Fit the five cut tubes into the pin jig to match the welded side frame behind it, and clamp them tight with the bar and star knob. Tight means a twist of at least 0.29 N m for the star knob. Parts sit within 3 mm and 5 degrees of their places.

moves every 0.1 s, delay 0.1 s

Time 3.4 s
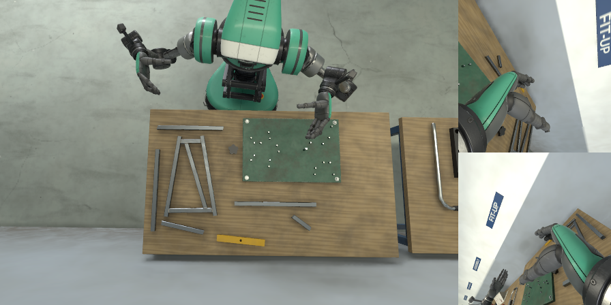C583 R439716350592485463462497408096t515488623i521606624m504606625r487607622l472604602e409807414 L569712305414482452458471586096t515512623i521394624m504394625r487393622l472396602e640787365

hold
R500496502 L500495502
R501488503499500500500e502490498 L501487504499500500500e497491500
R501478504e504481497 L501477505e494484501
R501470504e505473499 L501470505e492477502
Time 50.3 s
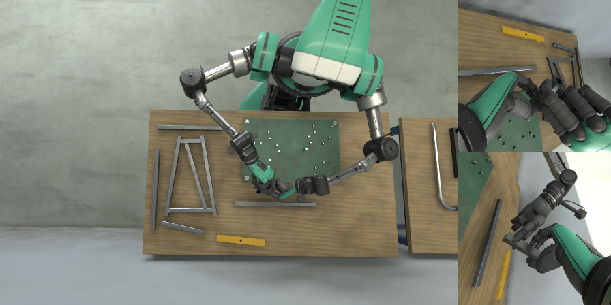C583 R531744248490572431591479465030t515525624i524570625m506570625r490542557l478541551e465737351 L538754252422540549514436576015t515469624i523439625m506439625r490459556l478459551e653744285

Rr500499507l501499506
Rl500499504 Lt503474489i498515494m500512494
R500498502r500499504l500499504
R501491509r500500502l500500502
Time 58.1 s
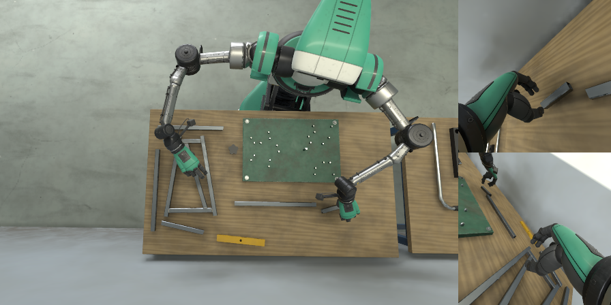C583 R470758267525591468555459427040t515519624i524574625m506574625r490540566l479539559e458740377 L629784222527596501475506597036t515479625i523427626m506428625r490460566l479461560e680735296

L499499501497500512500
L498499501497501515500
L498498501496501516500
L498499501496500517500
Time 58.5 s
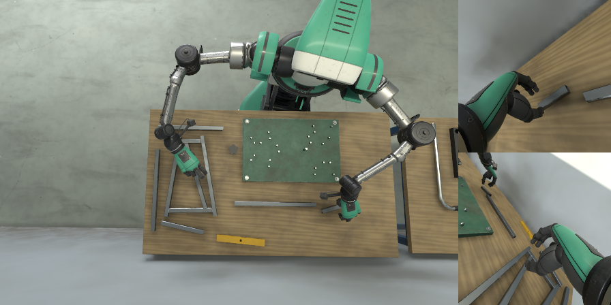C583 R470758267526591468555459427040t515519624i524574625m506574625r490540566l479539559e458740377 L628784222513599498475506597036t515479625i523427626m506428625r490460566l479461560e684736299

L498499501496500518500
L498500500496500518500
L498500500496500517500
L497500500496500517500
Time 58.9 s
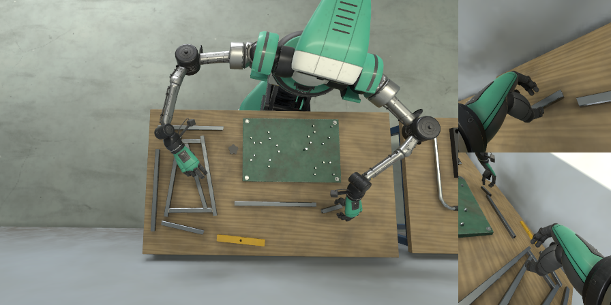C583 R470758267526591468555459427040t515519624i524574625m506574625r490540566l479539559e458740377 L626784222489599492474505596036t515479625i523427626m506428625r490460566l479461560e691739305

L497500501496501516500
L498501501496501514500
L499501501497500511500
L500500500498500508500
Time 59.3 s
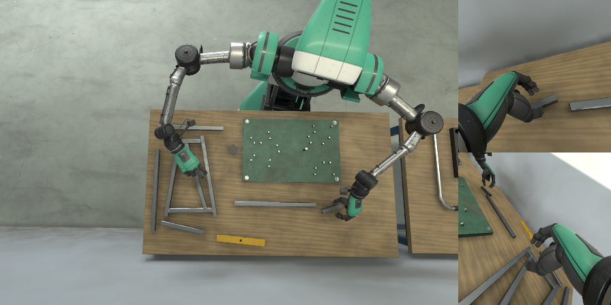C583 R470758267526591468555459427040t515519624i524574625m506574625r490540566l479539559e458740377 L624785222468594487474505596036t515479625i523427626m506428625r490460566l479461560e696741311

hold
hold
hold
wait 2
L500510498499498500500
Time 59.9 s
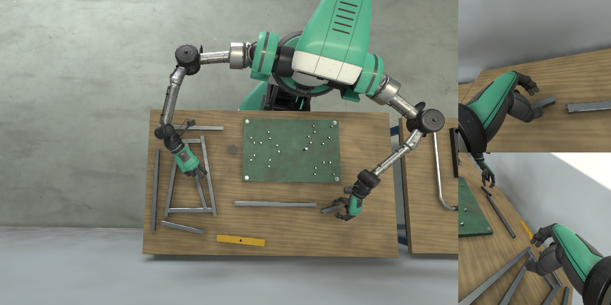C583 R470758267525591468555459427040t515519624i524574625m506574625r490540566l479539559e458740377 L623785222462591485473505596036t515479625i523427626m506428625r490460566l479461560e698741313

L499520497499497500500
L499525497
L500521498
L501518500e499502499
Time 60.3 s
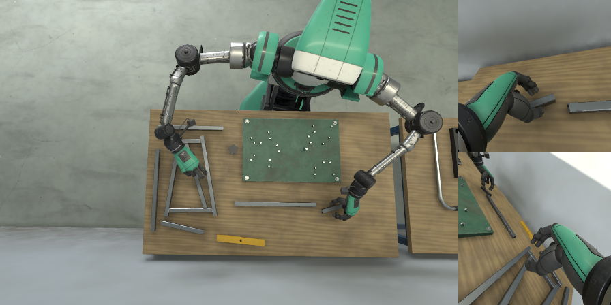C583 R470758267525591468555459427040t515519624i524574625m506574625r490540566l479539559e458740377 L623792221462591483471505596036t515479625i523427626m506428625r490460566l479461560e697744311

L501514501e499501499
L500507500e500499499
hold
hold
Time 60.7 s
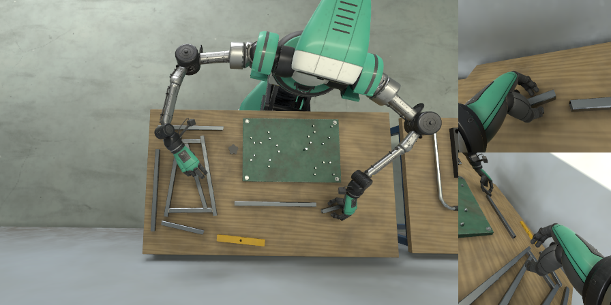C583 R470758267525591468555459427040t515519624i524574625m506574625r490540566l479539559e458740377 L623795221462591483471506595036t515479624i523427626m506428625r490460566l479461560e697744311

Lm500499501
hold
Lm500498501
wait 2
L500502500t500494500i501507500m500505501
L500499500t500489500i501512500m500510501
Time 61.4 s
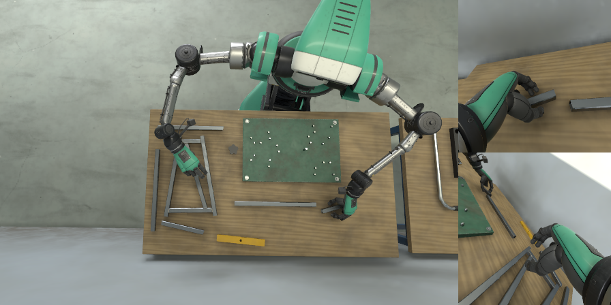C583 R470758267525591468555459427040t515519624i524574625m506574625r490540566l479539559e458741377 L624795221462591483471506595035t515478624i523428626m507429625r490460566l479461560e697744311

Lt500488500i500513500m500512500
Lt500495500i500507500m500506500
Lt500500499m500503499
L500500501t501485495i498509497m499506497r500500499l500500499
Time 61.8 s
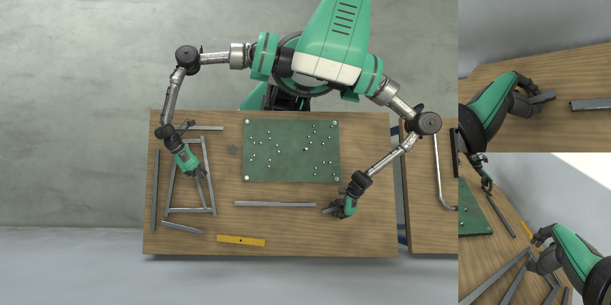C583 R470758267525591468555459427040t515519624i524574625m506574625r490540566l479539559e458741377 L623795221462591483471506595018t515470625i524438626m507437626r490460566l479461560e697743311

Lt503471489i497516494m499513494r500500497l500500497
Lt504465484i497518492m499515492l501500497
Lt504470487i497517493m499513494r500500497
Lt503477492i498514495m499511496r500500497l501499497
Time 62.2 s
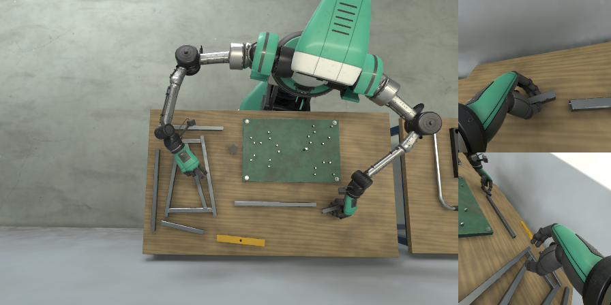C583 R470758267525591468555459427040t515519624i524574625m506574625r490540566l479539559e458741377 L623795221462591483471505595014t515468624i524439626m507438625r490460563l479461557e697744311

Lt503479492i497513495m499510496
Lt503480493i498513496r500500497
Lt503481494i498512496m500509497r500500497l500500498
Lt502482494i499511496m500508497l500500498
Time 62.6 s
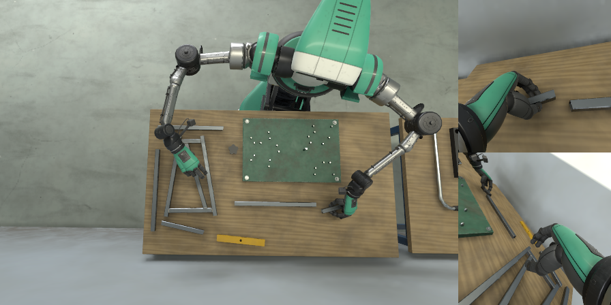C583 R470758267525591468555459427040t515519624i524574625m506574625r490540566l479539559e458741377 L624795221462591483471506595015t515468624i524439626m506439625r490460560l479460554e697743311

Lt502483494r500499497l500500498
Lm499507497l500499498
Lt502483495i498510497
L500493500t502482494r499499499
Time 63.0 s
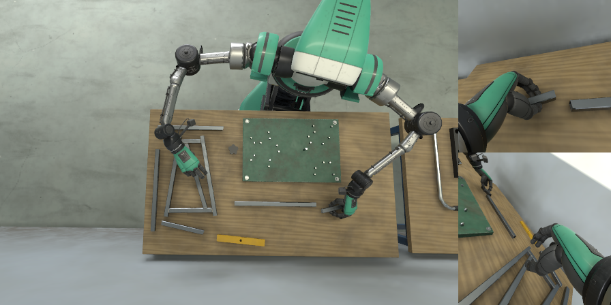C583 R470758267525591468555459427040t515519624i524574625m506574625r490540566l479539559e458741377 L623795221462591483471506595015t515469624i525440626m507439625r491459557l479459551e697743311

L500481500t503481494m499508497l500499499
L500467500499499500500r499498499
L501456500500498500500
L504456498500493500500t503479493i497512496
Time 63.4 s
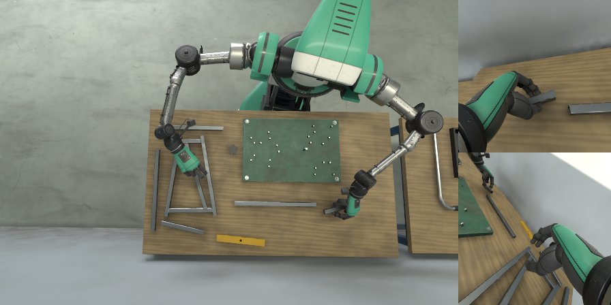C583 R470758267525591468555459427040t515519624i524574625m506574625r490540566l479539559e458741377 L624784221462591482469506595015t515469624i524439626m506439625r490458556l478458551e697741312

L509467494500487500500t503477492i497513495m500510496
L512482492500483500500t503475491i497514495
L514492490500481500500
L514498490500480500500
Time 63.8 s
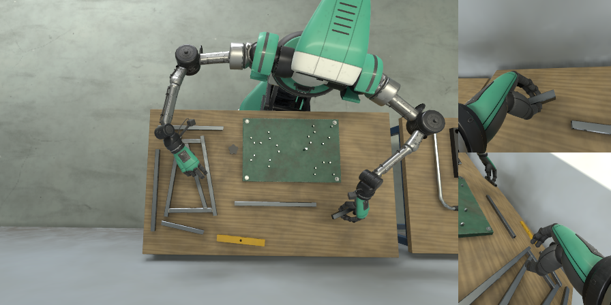C583 R470758267525591468555459427040t515519624i524574625m506574625r490540566l479539559e458741377 L628775217467591475450506586015t515468624i523439626m507439625r490457556l478458551e695739309

L514499491500480500500e491497490
L514499491500480500500t503477492e490496490
L514499491500480500500e489497489
L513500491500481500500t503478492i498513495e488498488
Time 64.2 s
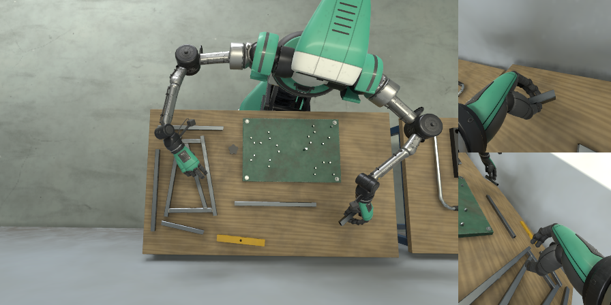C583 R470758267525591468555459427040t515519624i524574625m506574625r490540566l479539559e458740377 L634774213474591466428505569015t515469624i523439626m507439625r490457556l478458551e691738305

L514501491500481500500
L513501490500481500500t503479492m499509496
L512501491500482500500
L510501493500485500500
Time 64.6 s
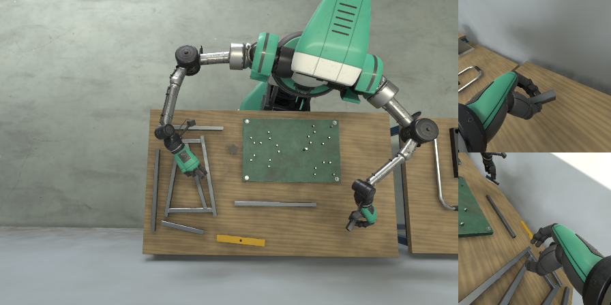C583 R470758267525591468555459427040t515519624i524574625m506574625r490540566l479539559e458741377 L640775209484591461413505548015t515469624i523440626m506439625r490457556l478458551e687738301

L508500495500489500500t503478492
L505500497500493500500t504476491m500510496
hold
hold
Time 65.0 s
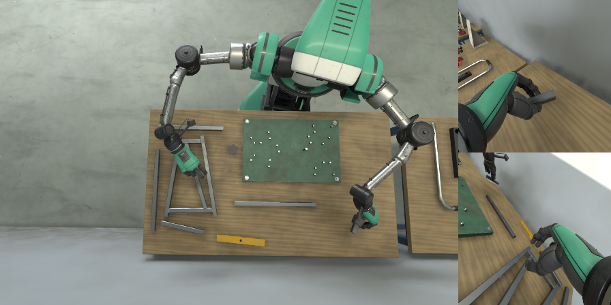C583 R470758267525591468555459427040t515519624i524574625m506574625r490540566l479539559e458741377 L642775208488590459408505538015t515469624i523440626m507439625r490457556l478458551e684738299

hold
hold
L500500500
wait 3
L499499501 B500499500
B499496501
B498492503
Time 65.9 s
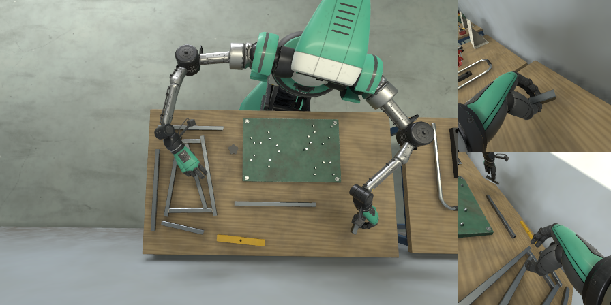C583 R470758267525591468555459427040t515519624i524574625m506574625r490540566l479539559e458741377 L642775208488590459408505538015t515469624i523440626m507439625r490457556l478458551e684739299

B496487505
B495482506
B494478508
B494474509
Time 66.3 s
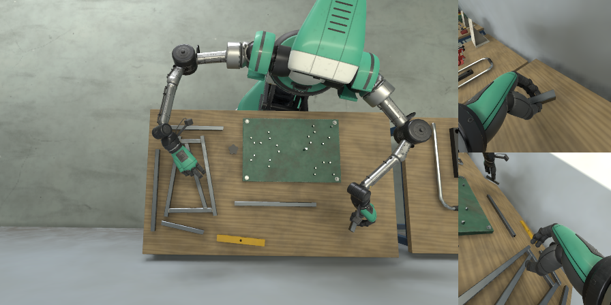C583 R466758268526591468556459428040t515519624i524574625m506574625r490540566l479539559e452741378 L639775211489590459407505537015t515469624i523440626m507439625r490457556l478458551e679739304

B493469511
B491464512
B490461513
B489458514
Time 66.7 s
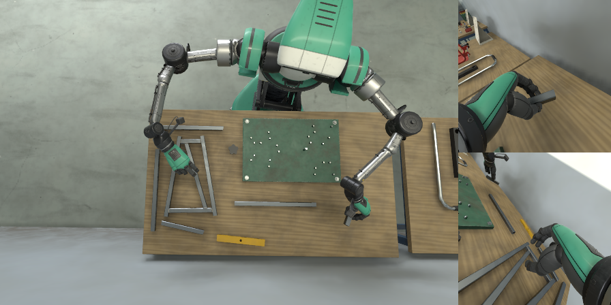C583 R458758270527591469558459430040t515519624i524574625m506574625r490540566l479539559e439741380 L633776219490591459406505534015t515469624i523439626m507439625r490457556l478458551e669739313

L500499501 B489454516
B488450517
B487447518
B486445519
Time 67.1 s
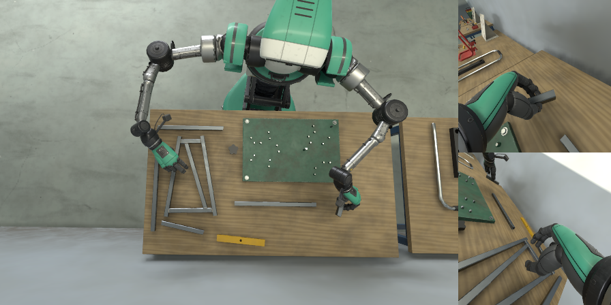C583 R448758273528591470561459432040t515519624i524574625m506574625r490540566l479539559e427741382 L625776228491590458405505530015t515469624i523439626m507439625r490457556l478458551e659739322

B486443520
B486441520
B485439521
B485437521
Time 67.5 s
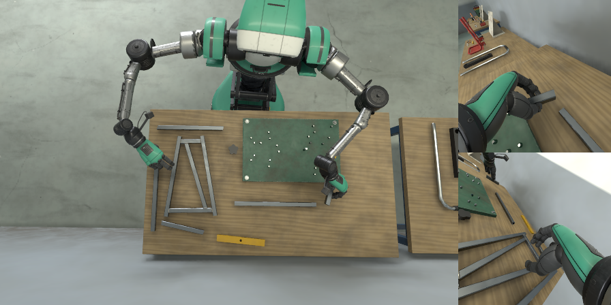C583 R431758276530591472565459436040t515519624i524574625m506574625r490540566l479539559e401741383 L610775242494590458403505524015t515469624i523439626m507439625r490457556l478458551e636739340

B485436522
B485435522
B484435522
B484435522
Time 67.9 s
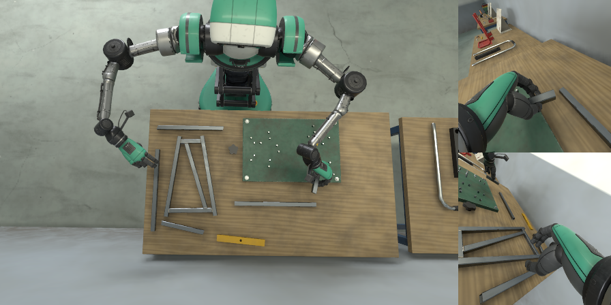C583 R416758277531591473568459439040t515519624i524574625m506574625r490540566l479539559e383741383 L597775253496590458402505519015t515469624i523440626m507439625r490457556l478458551e620739351

B484436522
B485436522
B485437522
B485438522
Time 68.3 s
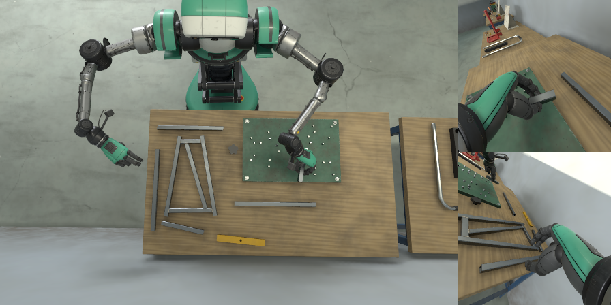C583 R397758279533591476572459444040t515519624i524574625m506574625r490540566l479539559e354741381 L579775267499590457401505512015t515469624i523440626m507439625r490457556l478458551e593739367

B485440520
B486442519
B486445519
B487447519
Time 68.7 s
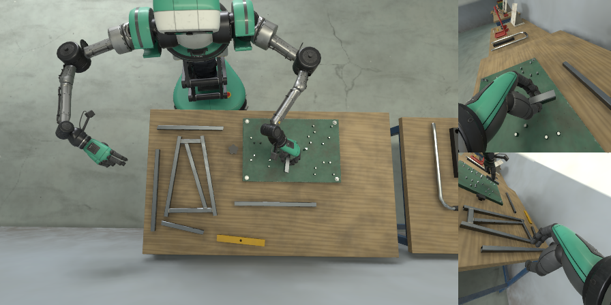C583 R382758279535591478575459449040t515519624i524574625m506574625r490540566l479539559e333741379 L564775278502590457400505507015t515469624i523439626m507439625r490457556l478458551e572739378

B488450517
B489453516
B489457515
B490460514
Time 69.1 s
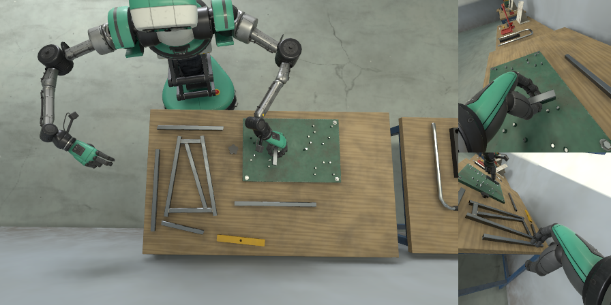C583 R369758278536591479578459452040t515519624i524574625m506574625r490540566l479539559e316741375 L551775285504590458400505502015t515469624i523439626m507439625r490457556l478458551e555739386

B491464512
B492468511
B493473509
B494477508
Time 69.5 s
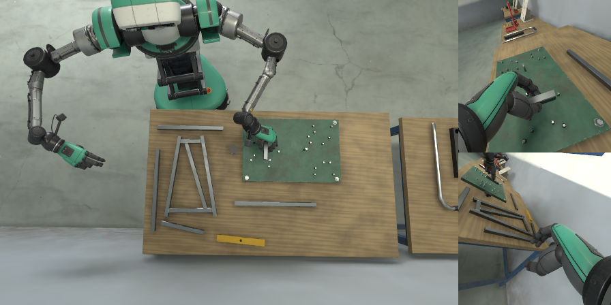C583 R360758277536591480579459455040t515519624i524574625m506574625r490540566l479539559e304741373 L541775291505590458400505498015t515469624i523440626m507439625r490457556l478458551e543739391

B495481506
B496486505
B498491503
B499495502
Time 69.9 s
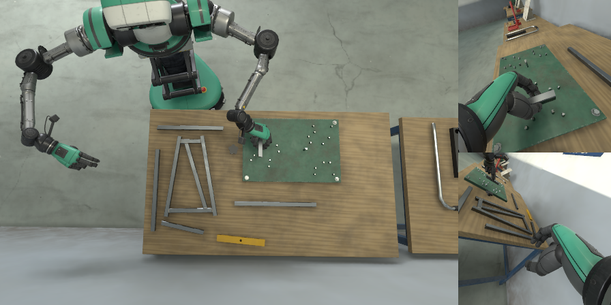C583 R355758276537591481580459456040t515519624i524574625m506574625r490540566l479539559e299741372 L536775293506590458400505497015t515469624i523439626m507439625r490457556l478458551e537739393

Lt503477492m498510496
hold
hold
L500509499
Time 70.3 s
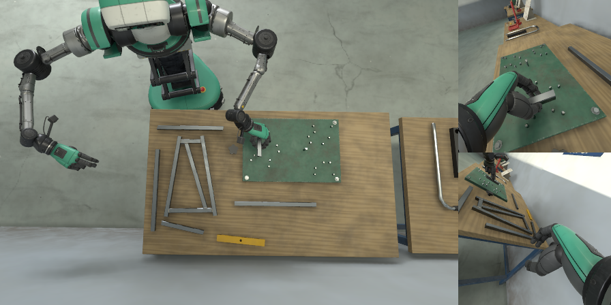C583 R355758276537591481580459456040t515519624i524574625m506574625r490540566l479539559e299741371 L536775293506590458400505497015t515469624i523439626m505439625r490457556l478458551e537739393

L500518498
L500522497m500508496
L500517497
L500509499
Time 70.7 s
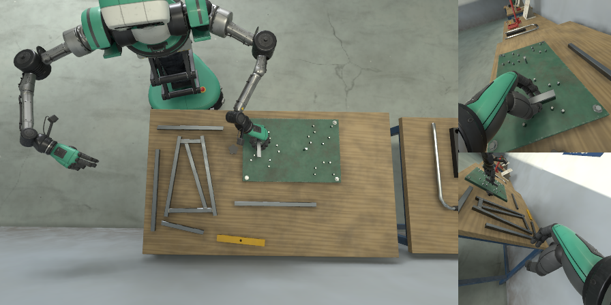C583 R355758276537591481580459456040t515519624i524574625m506574625r490540566l479539559e299741371 L536782292506591458400505497015t515469624i523440626m505439625r490457556l478458551e536741392

L500503500
hold
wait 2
L500500500500501500500
L500501500500502500500
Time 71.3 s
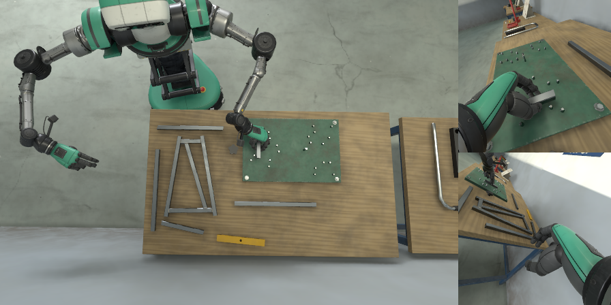C583 R355758276537591481580459456040t515519624i524574625m506574625r490540566l479539559e299741372 L536784292506590458400505497015t515469624i523439626m505439625r490457556l478458551e536742392

L500504500
L500507500
L499509500
L500509500
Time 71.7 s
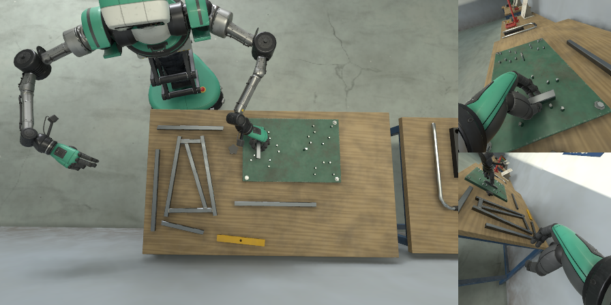C583 R355758276537591481580459456040t515519624i524574625m506574625r490540566l479539559e299741372 L536786292505591458400505498015t515469624i523439626m505439625r490457556l478458551e536742393

L500508500
L500507501i498514495m500509497
L500505501t502476491
L500504501
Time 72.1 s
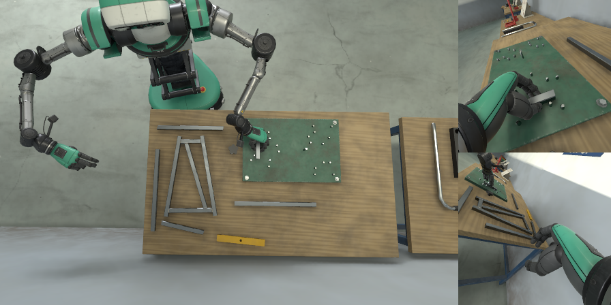C583 R355758276537591481580459456040t515519624i524574625m506574625r490540566l479539559e299741371 L536790292505591458400505498015t515469624i523440626m505439625r490457556l478458551e536744393

hold
Lt502477492
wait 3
L500500500t501489497i499507498m500504499
Lt500499500i500499500m500501500
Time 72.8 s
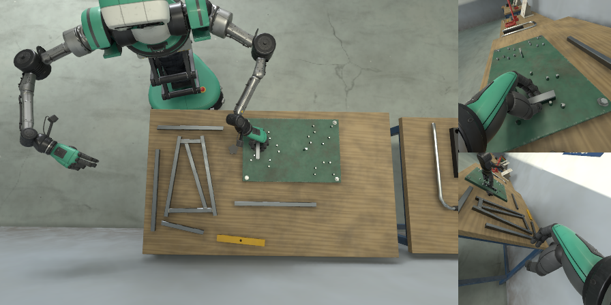C583 R355758276537591481580459456040t515519624i524574625m506574625r490540566l479539559e299741371 L536790292506590458400505498015t514469624i523440626m506439625r490457556l478458551e536744393

L500499501t500501500m500499500
Lt500501500i500498500m500498500
Lt500501500i500498500m500497500
L500498500t500502500i500497500m500497500
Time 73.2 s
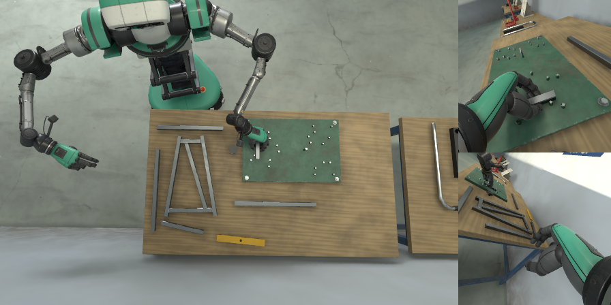C583 R355758276537591481580459456040t515519624i524574625m506574625r490540566l479539559e299741371 L536790292505591458400505498019t514471625i523438626m506438626r490457556l478458551e536744393

L500488500t500508500i500491500m500492500r500500503l500501503
L498475500500500499500i500491500m500492500r500501504e500489499
L493463502501503497500t501505500r500502507l501502506e500485499
L486460504503506494500l500501503e499485498
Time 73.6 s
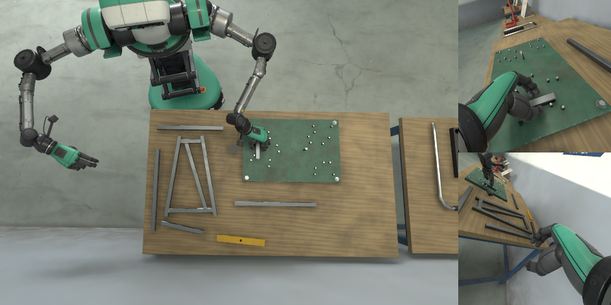C583 R355758276537591481580459456040t515519624i524574625m506574625r490540566l479539559e299741371 L536785292506590458400505498032t514477625i523430626m506431625r490458558l478459553e537742393

L478470507505508491500r500499504e498489497
L471484509506511488500r500500502l501501503
L469494510506512486500r500500502l501501503
L469496510506513487500
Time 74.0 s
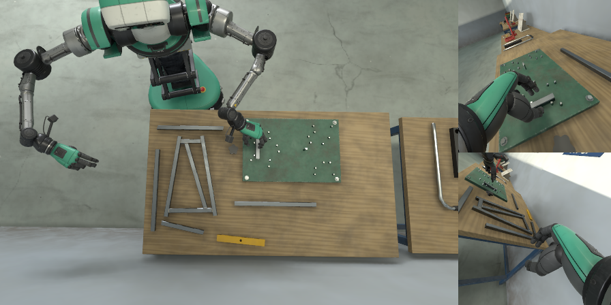C583 R355758276537591481580459456040t515519624i524574625m506574625r490540566l479539559e299741371 L527773295513592463403519512036t515479625i523427626m506428626r490459564l478461557e536737391

L468497510506514488500r500501501l500500502
L468498510507514488500r500501501l500500501
L468498510507515489500e497493496
L468498510506515490500
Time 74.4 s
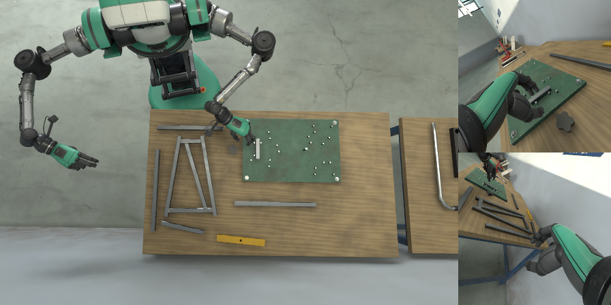C583 R355758276537591481580459456040t515519624i524574625m506574625r490540566l479539559e299741371 L516772299522592467410532530036t515479625i523427626m506428626r490460565l478461560e535737390

L468498510506516492500
L468500511506517492500
L469499511506517493500
L469500511507517493500
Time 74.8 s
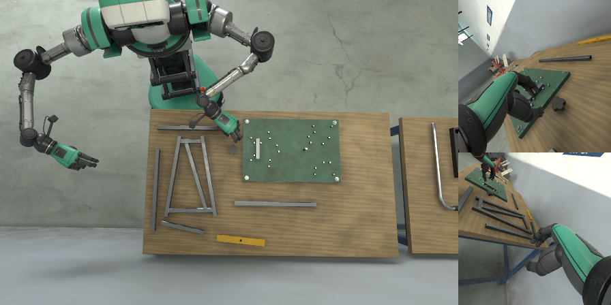C583 R355758276537591481580459456040t515519624i524574625m506574625r490540566l479539559e299741372 L501772303527591470426540554036t515479625i523427626m506428626r490460566l478461560e534734388

L469499510507517493500e497493496
L468500510507517493500e495492494
L468501511507517493500e495494494
L469501511507517494500e494494494
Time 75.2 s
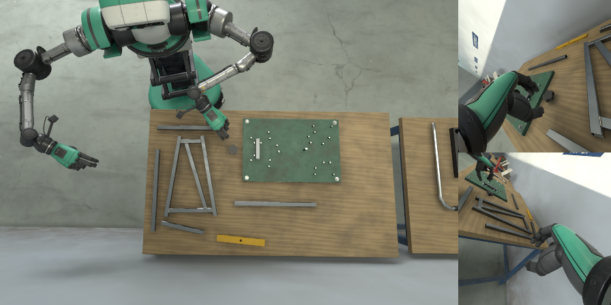C583 R355758276537591481580459456040t515519624i524574625m506574625r490540566l479539559e299741371 L490772307529591472443540571036t515479625i523427626m506428626r490460566l478461560e533732387

L469501511508516494500
L469502510509516494500
L469502510510516494500
L469503510511515494500
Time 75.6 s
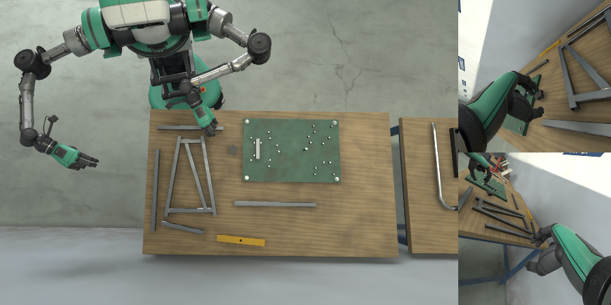C583 R355758276537591481580459456040t515519624i524574625m506574625r490540566l479539559e299741371 L476772311532592476467534588036t515479625i523427626m506428626r490460566l478461560e529730383

L469503510512514494500
L470503509512513494500
L470503509513513494500e482492484
L471505508513512494500e482492484
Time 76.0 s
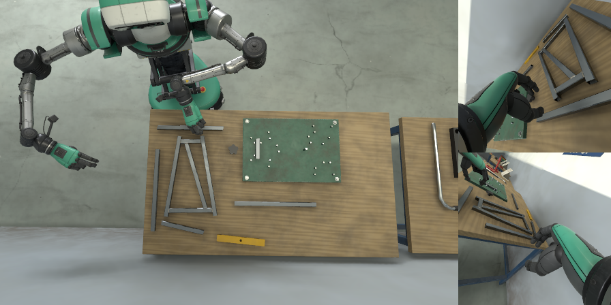C583 R355758276537591481580459456040t515519624i524574625m506574625r490540566l479539559e299741371 L465774315535592484485523596036t515479625i523427626m506428626r490460566l478461560e525729378

L474514508512511495500e483497485
L479523507510508496500
L487525504506505498500
L495521502
